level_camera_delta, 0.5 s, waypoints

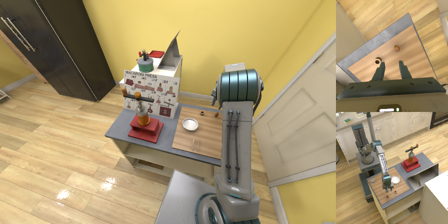R 332 538 546, -1 100 -1, 74 0 -67, 39. Camera 1465, 0 74 67, 100 0 0

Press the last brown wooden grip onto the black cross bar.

R534545506501499499500
